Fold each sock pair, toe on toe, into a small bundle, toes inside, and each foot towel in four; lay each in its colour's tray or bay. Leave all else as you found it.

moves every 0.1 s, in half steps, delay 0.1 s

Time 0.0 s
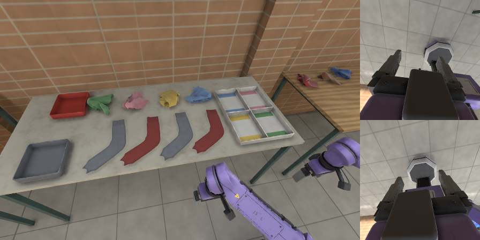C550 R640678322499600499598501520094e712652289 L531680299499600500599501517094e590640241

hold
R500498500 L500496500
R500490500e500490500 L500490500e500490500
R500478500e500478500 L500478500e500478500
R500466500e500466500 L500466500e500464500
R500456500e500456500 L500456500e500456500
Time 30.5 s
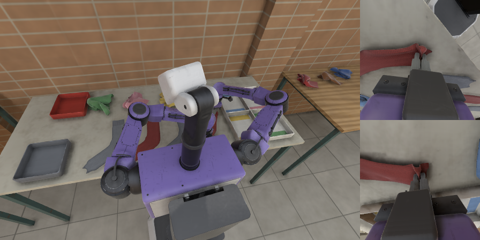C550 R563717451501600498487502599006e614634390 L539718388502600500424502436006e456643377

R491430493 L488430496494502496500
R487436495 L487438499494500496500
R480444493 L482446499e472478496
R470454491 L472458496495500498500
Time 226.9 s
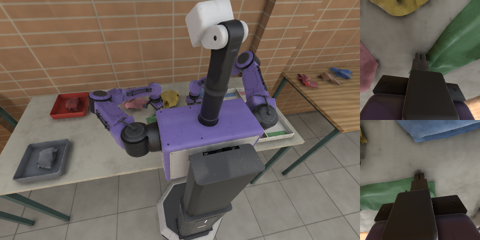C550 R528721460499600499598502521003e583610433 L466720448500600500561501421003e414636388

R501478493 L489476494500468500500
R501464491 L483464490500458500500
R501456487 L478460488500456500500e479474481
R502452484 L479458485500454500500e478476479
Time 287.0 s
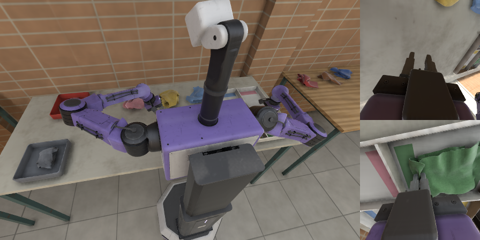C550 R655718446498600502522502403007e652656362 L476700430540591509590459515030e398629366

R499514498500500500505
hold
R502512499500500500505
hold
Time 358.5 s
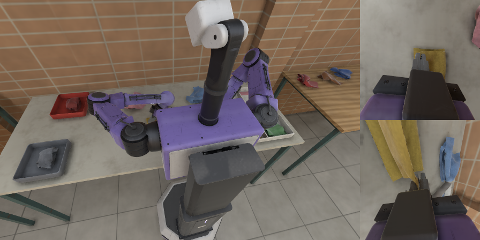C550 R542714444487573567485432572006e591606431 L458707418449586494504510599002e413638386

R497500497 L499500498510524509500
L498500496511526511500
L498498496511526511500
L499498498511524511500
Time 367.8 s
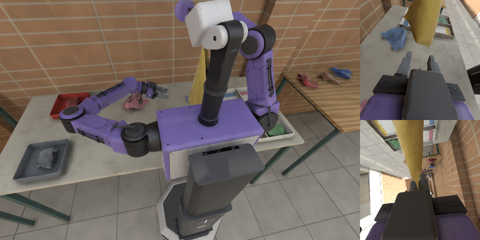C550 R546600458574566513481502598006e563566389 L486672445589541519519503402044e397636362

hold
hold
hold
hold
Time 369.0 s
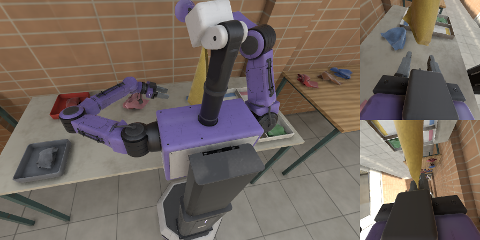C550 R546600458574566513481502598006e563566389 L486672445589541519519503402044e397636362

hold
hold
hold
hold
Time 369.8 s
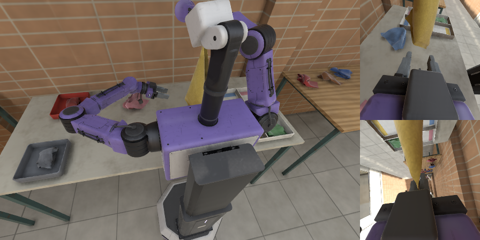C550 R546600458574566513481502598006e563566389 L486672445589541519519503402044e397636362

hold
hold
hold
hold
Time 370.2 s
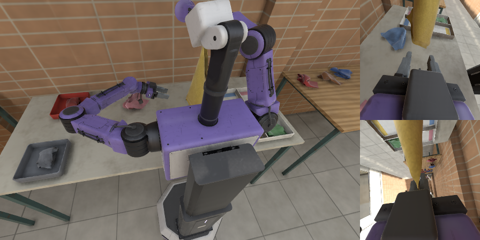C550 R546600458574566513481502598006e563566389 L486672445589541519519503402044e397636362

hold
hold
hold
hold
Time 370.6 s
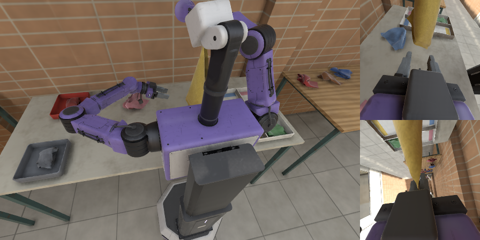C550 R546600458574566513481502598006e563566389 L486672445589541519519503402044e397636362

hold
hold
hold
hold
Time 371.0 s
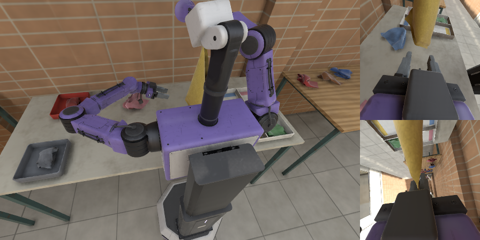C550 R546600458574566513481502598006e563566389 L486672445589541519519503402044e397636362

hold
hold
hold
hold
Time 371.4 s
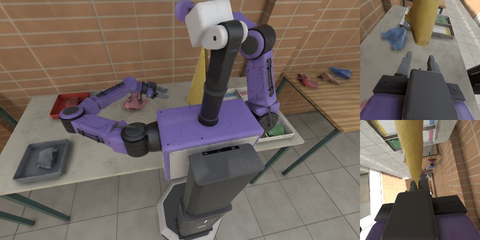C550 R546600458574566513481502598006e563566389 L486672445589541519519503402044e397636362

hold
R498500501500486500500 L501498502500502500500
R496500502500472500500 L503498503
R493500503500460500500 L504498505502504499500
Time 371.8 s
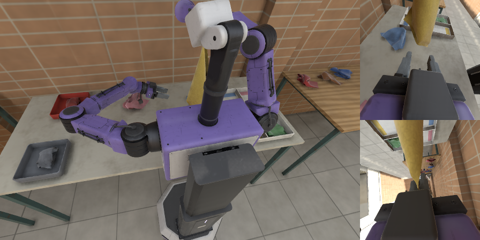C550 R545600459573566518475502597006e566565389 L486671446589541518519503402044e397636363

R490500502501458502500 L505500507501506497500
R489500505501458502500 L503500507
R487500505501458502500 L501500508500506500500
R486500508498458501500e562502520 L499500509500504500500
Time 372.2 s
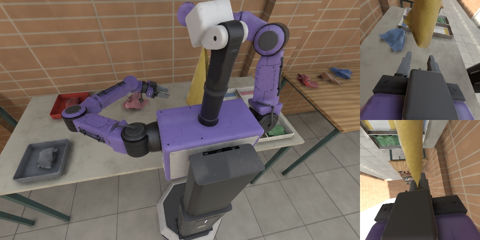C550 R544600459566566536451501587006e577563389 L487671447590540516516503401044e398637365

R484500509498458501500e560506525 L499502509500506500500
R484500509500458500500e558510526 L501502508
R484500509500458500500e556512525 L501502508500506500500
R484498509500458500500 L501500508499506498500
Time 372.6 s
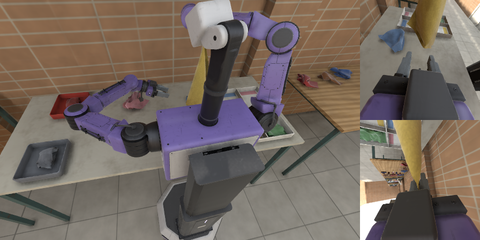C550 R541600460555566551430502572006e587564394 L487672448591540513512503401044e399637367

R484498509500458500500 L502500510
R484498509500458500500 L502502510499504498500
R484498509500458500500 L502502510500504500500
R485498511501458502500 L503502507500506500500
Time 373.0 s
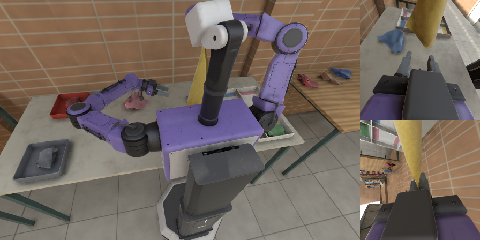C550 R539600462542566562416502555006e594567397 L487672450591540510510503401044e400637369

R485500511501458502500 L503502507500506500500
R487500510500458500500e552536533 L501502508500506500500
R487500510500458500500e550540533 L501500508
R486500508500458500500e548542532 L501500508501506497500
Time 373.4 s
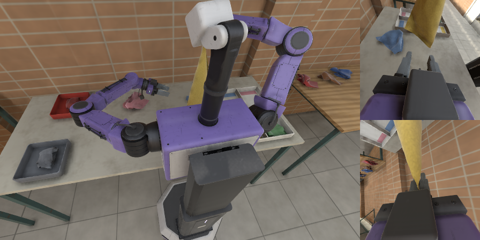C550 R536599463523566571404502529006e605573403 L487672452592540507506503400044e402638372

R488500507500458500500 L503500507
R490500506500458500500 L501502508499506498500
R492500506500458500500 L500500506500506500500
R493500505501458502500 L500500506
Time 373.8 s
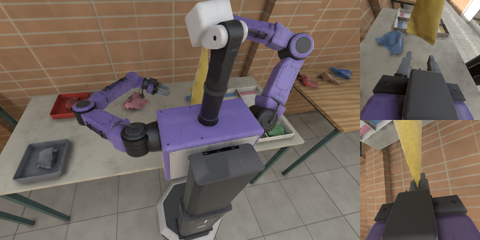C550 R534599464506566575400502507006e611579407 L488672453592538504503503400044e403639374

R495500504501458502500 L500500504500504500500
R494500502500458500500 L500500504500504500500
R496500502500462500500 L500500504499506498500
R498500501500472500500 L502500504
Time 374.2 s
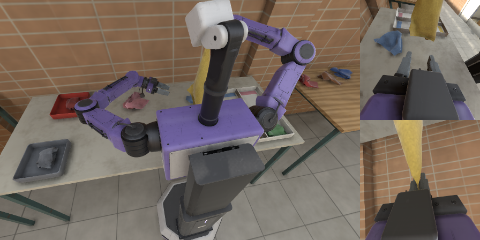C550 R533600465485566573402502479006e620588410 L488672454592538501500503400044e405639376

hold
hold
hold
hold
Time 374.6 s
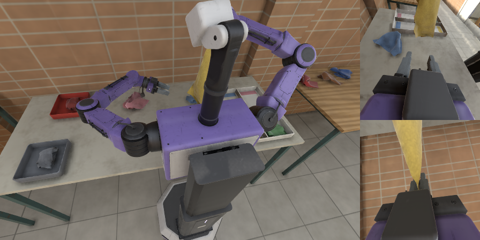C550 R533600465480566572404502472006e622590410 L488672454593538500499503400044e405639377

hold
hold
hold
hold
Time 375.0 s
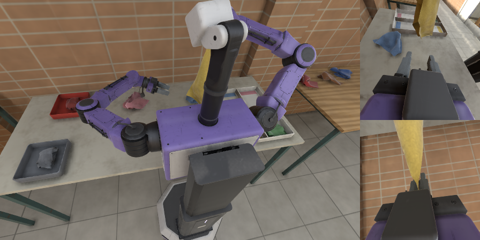C550 R533600465480566572404502472006e622590410 L488672454593538500499503400044e405639377

hold
hold
hold
hold
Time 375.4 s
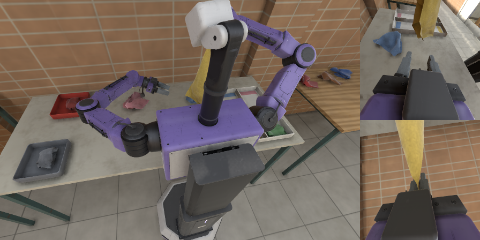C550 R533600465480566572404502472006e622590410 L488672454593538500499503400044e405639377

hold
hold
hold
hold
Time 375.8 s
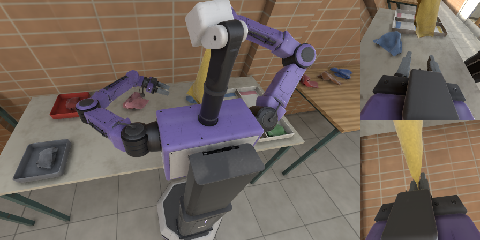C550 R533600465480566572404502472006e622590410 L488672454593538500499503400044e405639377

hold
L502500499
L511502500
L522504500
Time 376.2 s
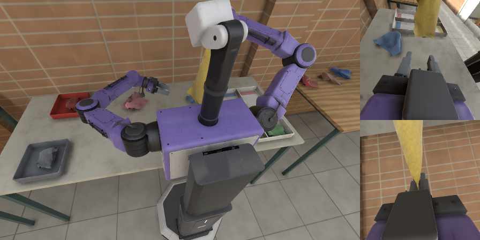C550 R533600465480566572404502472006e622590410 L488672454593538500499503400044e405639377

L533506502
L542506502
L547506504
L552508505
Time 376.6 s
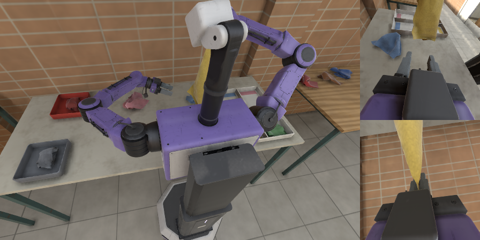C550 R533600465480566572404502472006e622590410 L494673454593538500499503400044e407639379

L554508506503498501500
L556510505e518512518
L557510507
L557510507
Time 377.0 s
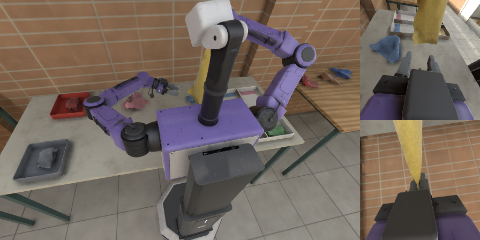C550 R533600465480566572404502472006e622590410 L503675455592538501499503400044e410640383

L555510508
L552510507
L550510505500498500500
L545508505
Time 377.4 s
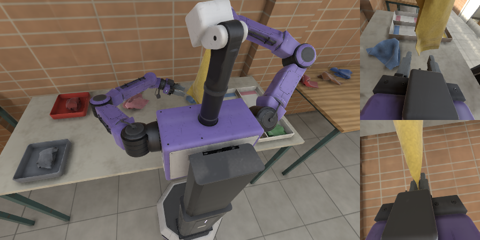C550 R533600465480566572404502472006e622590410 L514677457592538501499503400044e416642388

L538506504
L533506502
L524506501
L518504501
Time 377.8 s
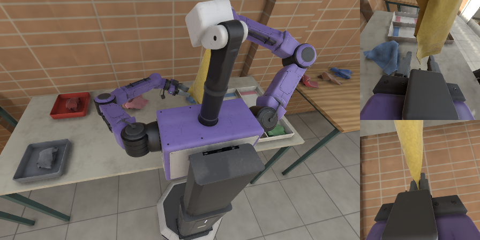C550 R533600465480566572404502472006e622590410 L520678457592538501500503400044e418642390

L510502503
hold
hold
hold
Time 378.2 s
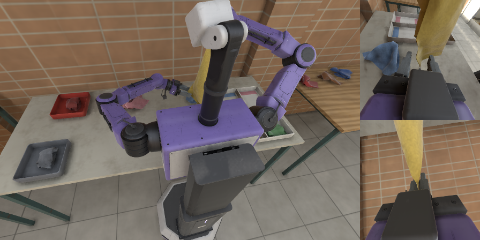C550 R533600465480566572404502472006e622590410 L521679458592538501500503400044e420643392

hold
hold
hold
hold
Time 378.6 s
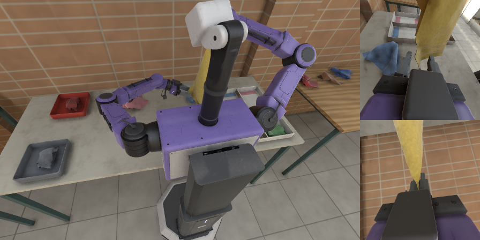C550 R533600465480566572404502472006e622590410 L521679458592538501500504400044e420643392

hold
hold
hold
hold
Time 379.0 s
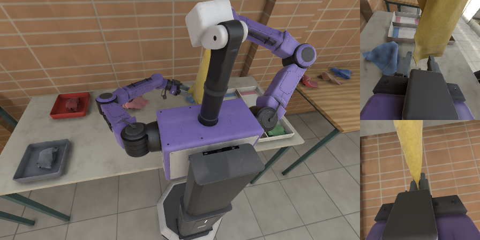C550 R533600465480566572404502472006e622590410 L521679458592538501500504400044e420643392

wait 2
L500500500500500500489
hold
L502502499500500500489
hold
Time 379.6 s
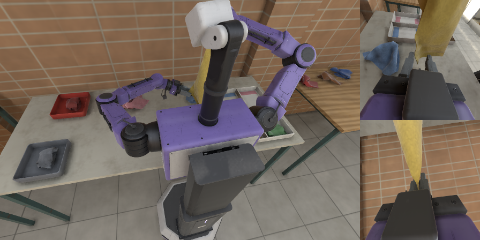C550 R533600465480566572404502472006e622590410 L521679458592538502500504400033e420643392

L501502502500500500489
hold
hold
hold
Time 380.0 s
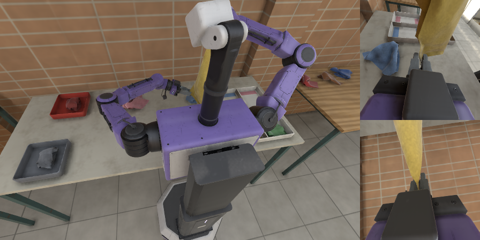C550 R533600465480566572404502472006e622590410 L522679458592538502500503400011e420643392

L500500500500500500495
L500498500500500500495
L500498500500500500495
hold
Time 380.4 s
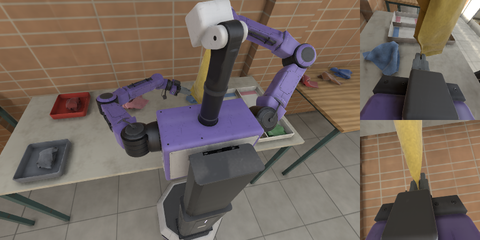C550 R533600465480566572404502472006e622590410 L522679458592538501500503400002e420643392

hold
hold
L500500500
hold
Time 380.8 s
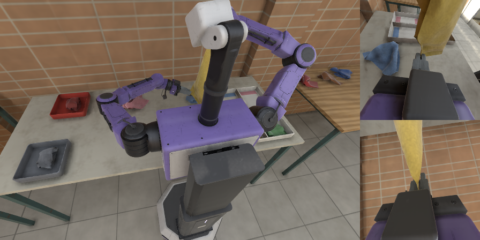C550 R533600465480566572404502472006e622590410 L522679458592538501500503400002e420643392

hold
hold
hold
R503502497498510501500 L490494496500498504500
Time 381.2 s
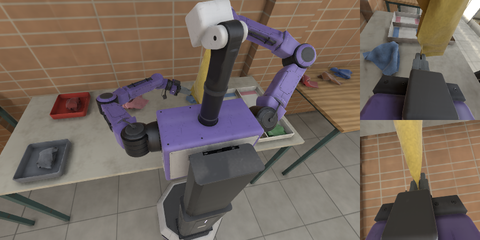C550 R533600465480566572404502472006e622590410 L522679458592538502500503400002e420643392

R508504492494522502500e487486499 L477486490499496509500
R513506490492528501500 L464480487498496512500
R515506489492530501500 L459476484498496512500
R517508489492530501500 L456472481498498512500
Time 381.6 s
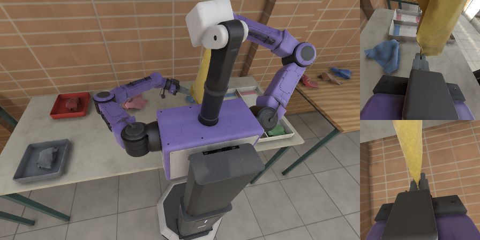C550 R534600464487568572402500482006e621588410 L518677457591542503502503400002e417639390

R520508490492532501500 L453468480499496513500
R521510487492532501500 L450466479501496513500e465464467
R518512486492532501500 L448468478501496513500e464468465
R515512485492530501500 L448468478498498512500e467474462
